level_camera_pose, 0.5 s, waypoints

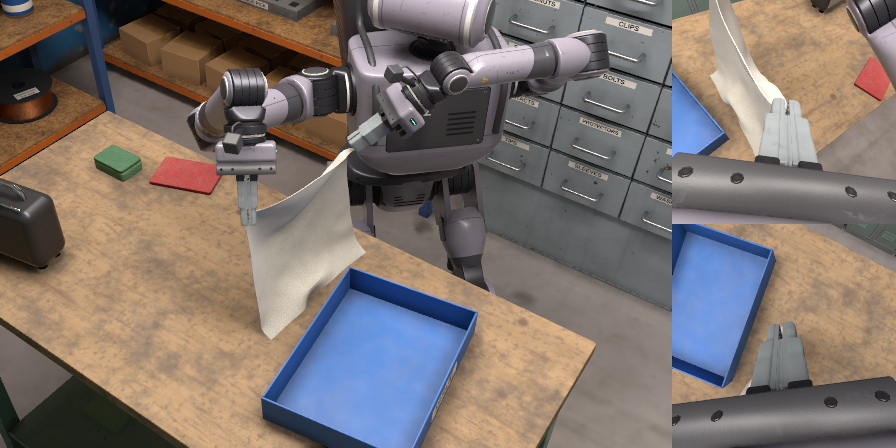R -136 867 972, 2 87 -50, -100 -2 -6, 2. L 47 868 1182, -79 58 -20, -24 1 97, 2. Camera 1146, 1 67 74, 100 -1 0
R466717493502587450400498494002 L512717546421558480476501597002

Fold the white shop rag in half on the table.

R453733504502593462400499493003 L498733558420560493491500600000
